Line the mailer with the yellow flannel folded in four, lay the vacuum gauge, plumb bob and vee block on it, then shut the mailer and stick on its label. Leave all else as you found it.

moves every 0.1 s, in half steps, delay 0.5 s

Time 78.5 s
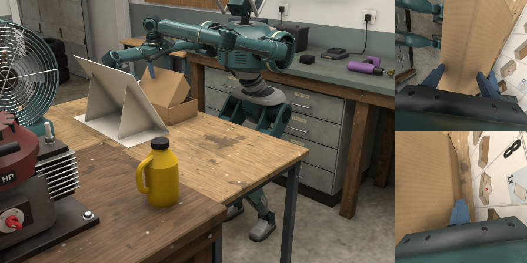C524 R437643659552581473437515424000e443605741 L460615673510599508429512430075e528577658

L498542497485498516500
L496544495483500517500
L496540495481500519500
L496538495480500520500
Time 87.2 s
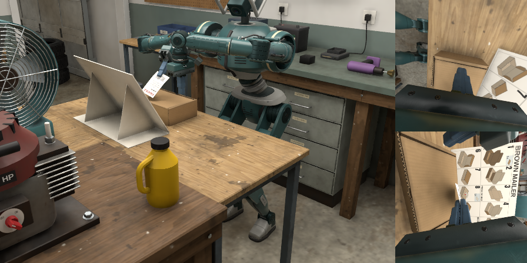C524 R459619671462561430471421447000e434602768 L483627644499600497429497430000e557580629

R510534510 L400502556
R509532506 L405506553500498500500
R505520504 L430520536
L461534521
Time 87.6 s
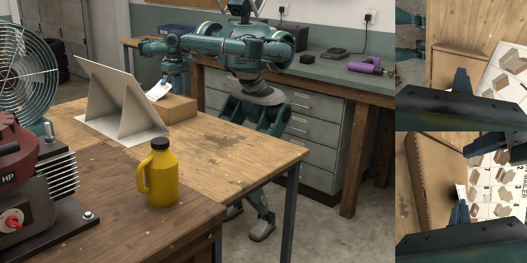C524 R462629673462561430471420447000e435607769 L475628649499600497430497429000e551581632

L485528506
hold
L499500498
hold
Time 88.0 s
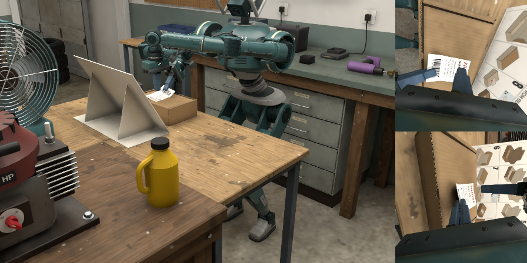C524 R464636675463561430470421447000e435610770 L455629660500600497430498428000e531582650

hold
hold
hold
hold
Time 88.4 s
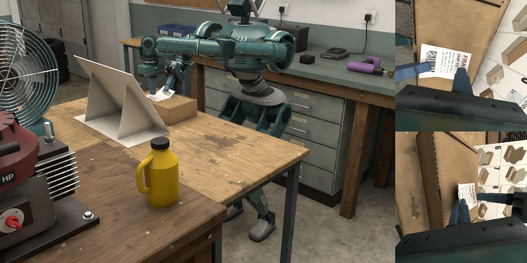C524 R464636675463561430470421447000e435611770 L452633661500600497430498428000e527585656

hold
L500516500
L500530500
L500532500
R500500500500500500514 L500522500
R500496500500500500509 L500516500
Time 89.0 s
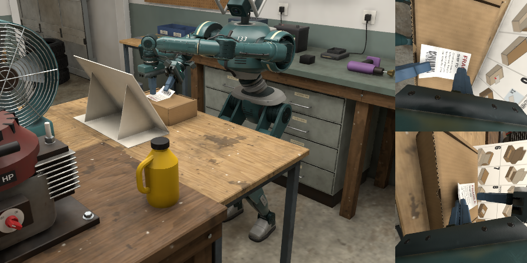C524 R464636675463561430470421447000e435611770 L452633661499600497430497428000e527585656

R501496504
R509492523508500497500
R513490545515500494500
R489480555525494489500
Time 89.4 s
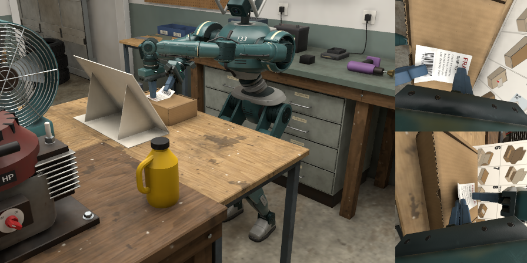C524 R464636675463561430470421447000e435611770 L452637661499600497431497428000e527587655

R459470555528488487500
R430462554529484486500
R416460554529482486536
R407466556526482488500
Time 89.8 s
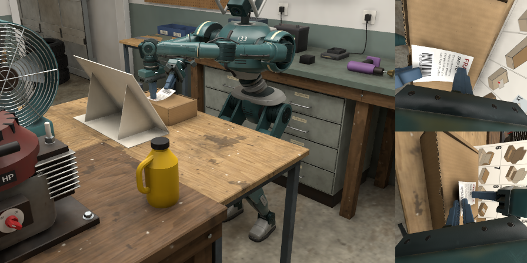C524 R466634679464564432469423444009e435610771 L452638661499600497431497428000e527587655

R404474555523482491500 L500506500
R401480555522484493500 L501498502
R405482553522484493500 L508490507
R419484545519486496500 L523488525
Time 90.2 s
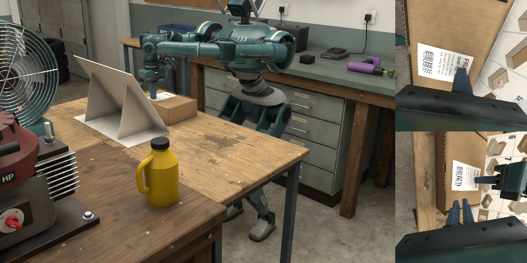C524 R456628691475579444469438428009e434602784 L452638661499600497431497428000e527587655

R440488534515490497500 L538494539
R467492519509494498500 L531510532
L515520514
L504516502
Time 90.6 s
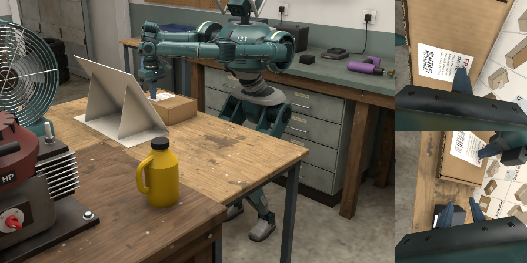C524 R436622702487589456475454415042e437598797 L452638662499600497430497428000e527587655

L503508500
L504498502
L510490507
L527488527
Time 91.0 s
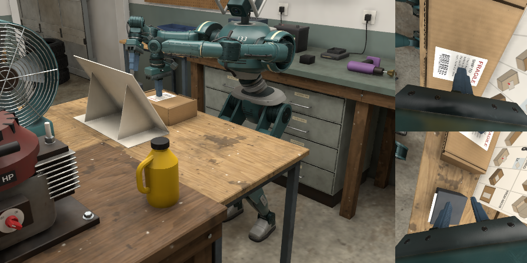C524 R425620708492593463480462410045e437597798 L458638668499600497430497428000e531586649

L540496540e520484480
L531510532
L513518515
L504516505
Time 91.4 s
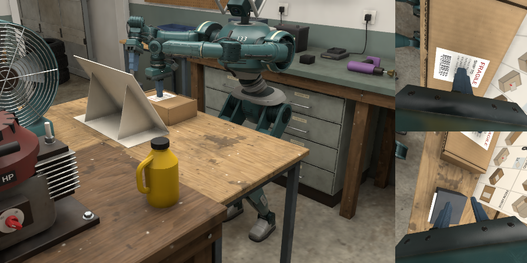C524 R425620708492593463480462410045e437597798 L458638668499600497430497428000e531586649

L501504502
L503482500
L506456495500500500540
L523440478497500502540
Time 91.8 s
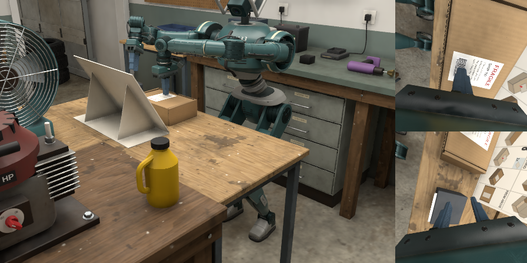C524 R425620708492593463480462410045e437597798 L464638674499600497430497428000e535584646

L542446459495500504540
L559458445495500506540
L568472438493500508540
L575478433493500508537
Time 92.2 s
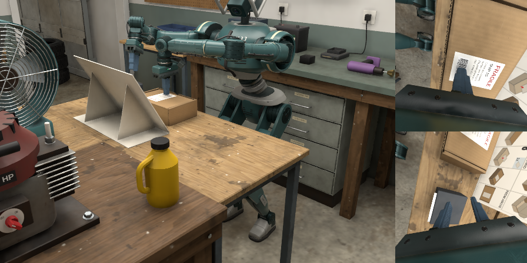C524 R425620708492593463480462410045e437597798 L465636674499600497431497428000e535584646

L575480433492500506500
L575480433492500506500
L573480437492500506500
L560482446494500505500
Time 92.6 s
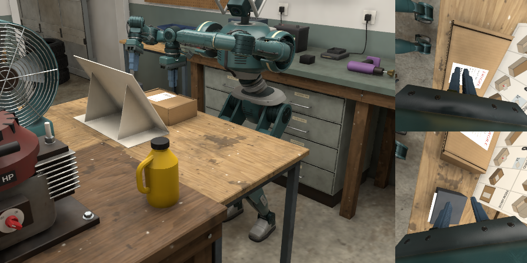C524 R425620708492593463480462410045e437597798 L474626666495600493431492428012e544578639

L546488461495500504500
L525494479
hold
hold
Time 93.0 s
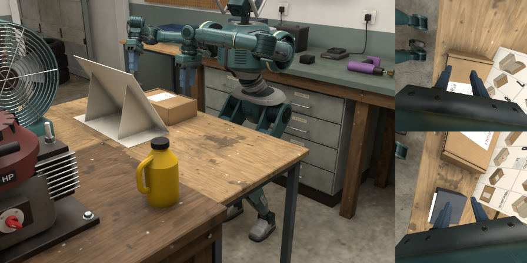C524 R425620708492593463480462410045e437597798 L490622652490599487431484429045e562576628

hold
hold
hold
hold
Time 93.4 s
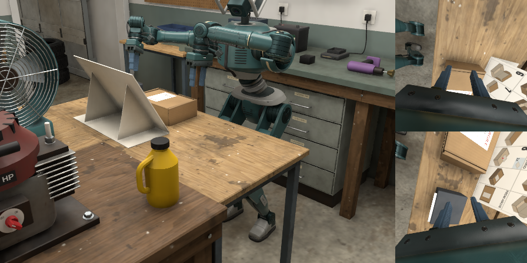C524 R425620708492593463480462410045e437597798 L498619645487598485432480430045e574576623

hold
hold
hold
hold
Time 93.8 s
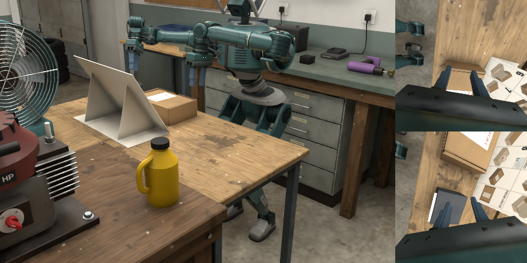C524 R425620708492593463480462410045e437597798 L498619645487598485432480430045e574576623

hold
hold
hold
hold
